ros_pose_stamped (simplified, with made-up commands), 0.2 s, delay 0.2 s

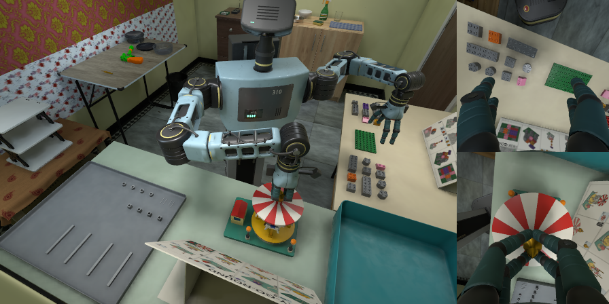R 431 -24 979, 0 0 -100, 96 -28 0, 0, tips 19 -6 131, 19 5 131, -19 7 131, -19 -7 130. L 167 504 958, -1 0 -100, -98 22 1, 112, tips 19 66 131, 19 -66 131, -19 -66 131, -19 66 131. Base. Camera 838 -254 1575, -72 12 -69, 16 99 1
right_pose: {position: {x: 0.4313, y: -0.0243, z: 0.9786}, orientation: {x: -0.801, y: -0.599, z: 0.001, w: 0.002}}
right_gripper: {position: 0.0000}
right_thumb: {thumb_x: 0.0190, thumb_y: -0.0064, thumb_z: 0.1307}
right_index: {index_x: 0.0186, index_y: 0.0053, index_z: 0.1313}
right_middle: {middle_x: -0.0186, middle_y: 0.0066, middle_z: 0.1305}
right_ring: {ring_x: -0.0186, ring_y: -0.0066, ring_z: 0.1304}
left_pose: {position: {x: 0.1670, y: 0.5035, z: 0.9579}, orientation: {x: 0.625, y: -0.781, z: -0.001, w: 0.003}}
left_gripper: {position: 0.1117}
left_thumb: {thumb_x: 0.0186, thumb_y: 0.0662, thumb_z: 0.1313}
left_index: {index_x: 0.0186, index_y: -0.0664, index_z: 0.1310}
left_middle: {middle_x: -0.0186, middle_y: -0.0663, middle_z: 0.1310}
left_ring: {ring_x: -0.0186, ring_y: 0.0663, ring_z: 0.1310}
base: {forward: 0.0000, left: 0.0000, turn_left: 0.000}

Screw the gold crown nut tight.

right_pose: {position: {x: 0.4312, y: -0.0242, z: 0.9796}, orientation: {x: -0.912, y: -0.410, z: 0.001, w: 0.001}}
right_thumb: {thumb_x: 0.0184, thumb_y: 0.0043, thumb_z: 0.1256}
right_index: {index_x: 0.0186, index_y: -0.0111, index_z: 0.1221}
right_middle: {middle_x: -0.0186, middle_y: -0.0085, middle_z: 0.1225}
right_ring: {ring_x: -0.0186, ring_y: 0.0070, ring_z: 0.1234}
left_pose: {position: {x: 0.1670, y: 0.5036, z: 0.9581}, orientation: {x: 0.625, y: -0.781, z: -0.001, w: 0.003}}
left_thumb: {thumb_x: 0.0186, thumb_y: 0.0665, thumb_z: 0.1307}
left_index: {index_x: 0.0186, index_y: -0.0659, index_z: 0.1307}
left_middle: {middle_x: -0.0186, middle_y: -0.0659, middle_z: 0.1307}
left_ring: {ring_x: -0.0186, ring_y: 0.0659, ring_z: 0.1307}
base: {forward: -0.0001, left: -0.0002, turn_left: 0.000}
